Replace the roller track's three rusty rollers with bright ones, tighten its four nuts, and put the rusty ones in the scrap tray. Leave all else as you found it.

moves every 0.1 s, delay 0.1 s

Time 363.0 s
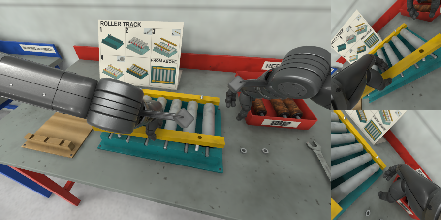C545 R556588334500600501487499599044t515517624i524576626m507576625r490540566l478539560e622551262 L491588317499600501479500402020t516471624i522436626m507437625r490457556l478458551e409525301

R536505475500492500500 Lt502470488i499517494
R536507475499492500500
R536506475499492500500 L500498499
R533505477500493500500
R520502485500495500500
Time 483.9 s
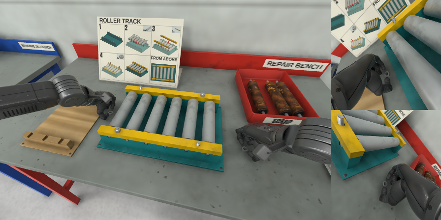C545 R564615315500600500473500596015t517526606i517568608m506544574r490540566l478539560e632558243 L440615360500600500479500402015t517474607i517432608m506456574r490460566l479461560e382545282

R500504499e499499501 L499503499
hold
hold
R500500499
L501499499
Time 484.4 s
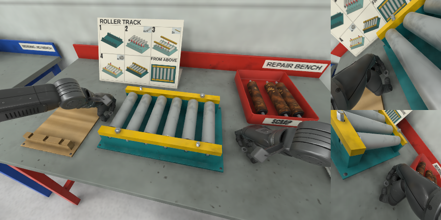C545 R564617316500600500473500596015t517526606i517568608m506544574r490540566l478539560e632559244 L440617361500600500479500402015t517474607i517432608m506456574r490460566l479461560e382545283

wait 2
R500500499 L500500499
hold
R500501499 L500501499
hold
R500501499 L500501499
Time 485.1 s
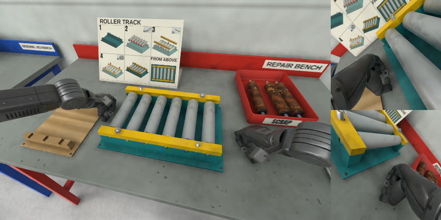C545 R563617316500600500473500596015t517526606i517568608m506544574r490540566l478539560e632559244 L440617361500600500479500402015t517474607i517433607m506456574r490460566l479461560e382546283

Li499499500
R500501499
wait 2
Rt500505500i500496501 Lt500495500i500504501
hold
Ri500495501 L500500499i501504501
Ri501495500 Li501505500
Rt500501500i500495500
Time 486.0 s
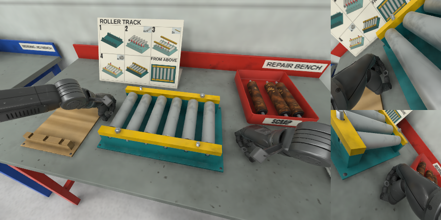C545 R563617316500600500473500596008t517531606i518563608m506544574r490540566l478539560e632559244 L440618361500600500479500402008t517469606i518436607m506456574r490460566l479461560e382546283

Rt500502500i500495500 Lt500498500i500505500
Rt501499499i500499500 Lt501501500i499500500
Rt501502498i501498498m500500498r500500498l501500498 Lt501499499i500502499m500500498r500500498l500500498
Rm500500497r500500497 Lm500500497r500500497
Rt500504499i500497499m500500497r500500497l501500497 Lt500496499i500504499m500500497l501500497
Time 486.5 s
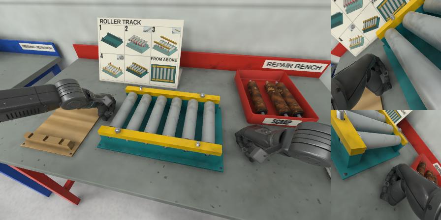C545 R563618316500600500473500596006t518531606i519560607m506544573r490540565l479539558e632559244 L440618361500600500479500402006t518469606i518439607m506456573r490460565l479461559e382546283

R500499499m500500497r500500497 Lm500500497r500500497
R500497499i500496499m500500497r500500497l500500498 L500497499i501504499m500500497r500500497l501499497
R500494499t500503499i501495499m500500497r500500497l500500498 L500494499t500496498i501505498m500500497r500500497
R500490499i501494498m500500497r500500497l500501498 L500491500m500500497r500500497l500500498
R500489499m500500497r500501497l501501498 L500488500m500500497r500500497l500500498
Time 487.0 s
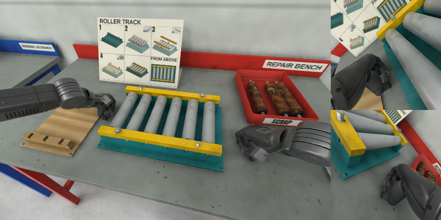C545 R563617316500600500473500596005t518532606i518560608m506544568r490540560l479539555e632559244 L440617360500600500479500402005t517468606i518440608m506456568r490460561l479460555e382545283

R500484499 L500483499
R500475499t500504498m500500497r500501498l500501498 L500473498m500500497r500499498l500499498
R500468499500498500500 L500467498500499500500
R501467499500496500500 L501467499500496500500e500489498
R501468499500494501500m500501499r499501499l500501499 L502470500500494500500i501506498m500499499r499499499l500499499
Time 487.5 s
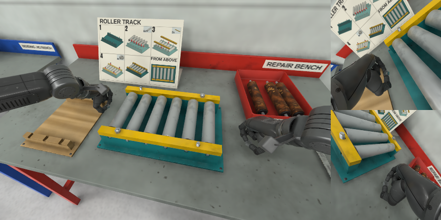C545 R563605316500600500471500596005t518532606i518560608m506544564r490541557l479541552e633555243 L439605360500600500480500402005t517468606i518440608m506456564r491459557l479459552e381543281

R501469499500493501500 L501471501500493500500
R497473498500491500500 L503475502500491501500
R488478497500488500500 L509478505500488501500r500499499
R482482497500486500500 L515482506500487500500
R481484498500485500500 L516483507500486500500e519484517
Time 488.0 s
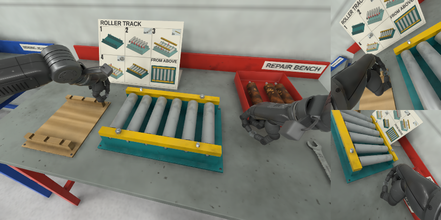C545 R560592315500600500455500590006t518532606i518560608m506545563r490542556l478542551e633551243 L442593363500600500497500400005t517468606i518440608m506455563r490458556l478458551e383539283

R481487498500485500500e495493512 L516487506500486500500
R480493496500486500500 L517492506500486501500
R478496496500486500500 L518496506500486500500
R478500495500485501500 L517500506500486500500
R479499497500485501500 L517499507500486500500
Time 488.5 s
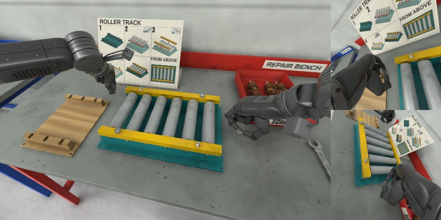C545 R550587314500600500433500575006t518532606i518560608m506545563r490542556l478542551e629547250 L451588366500600499522499402005t517468606i518440608m506455563r490458556l478458551e393531292

R479499497500485500500 L517498507500486501500
R479499497500486500500 L517499507500486501500
R478499496500486501500 L518499506500486500500
R478498496500486501500 L518499506501486500500
R479499496501485500500 L517499506501486500500
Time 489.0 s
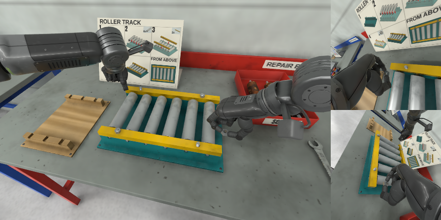C545 R540587312500600499418500557006t518532606i518560608m506545563r490542556l478542551e625549257 L459588369500600499544499410005t517468606i518440608m506455563r490458556l478458551e407528301

R479499496501485500500e488499516 L517499507500486500500
R479499496500486500500 L517498507500486500500
R482501496500488500500t499503498r500501499 L516500506500488500500e529497510
R486505497500491500500 L512504504500492500500
R490507498500494501500 L509505503500495500500
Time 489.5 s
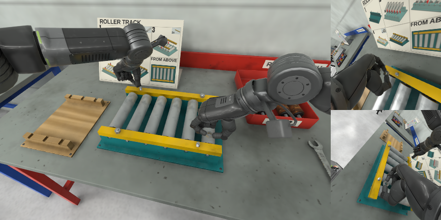C545 R528588311500600500405500532005t517532606i518560608m506545563r490542556l478542551e619549266 L469589374500600499566500425005t517468606i518440608m506455563r490458556l478458551e421528307

R490508498500495501500 L507507502500495500500
R490507498500495500500 L507506503501495500500
R490507498500495500500 L508507502500495500500
R493505498500497500500 L506505502500497500500
hold
